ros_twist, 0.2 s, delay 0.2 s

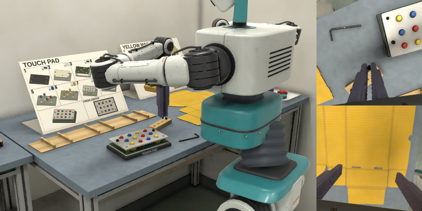R 332 -347 950, 0 0 -100, -97 23 0, 126. L 370 -7 902, 0 0 -100, 36 93 0, 9. Base. Camera -446 1027 1354, 60 -74 -30, -78 -63 0

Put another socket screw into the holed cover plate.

right_twist: {linear: {x: 0.000, y: 0.000, z: 0.000}, angular: {x: 0.00, y: 0.00, z: 0.00}}
right_gripper: {position: 0.126}
left_twist: {linear: {x: -0.038, y: 0.047, z: 0.004}, angular: {x: 0.00, y: 0.00, z: 0.66}}
left_gripper: {position: 0.006}
cmd_vel: {linear: {x: 0.000, y: 0.000}, angular: {z: 0.00}}
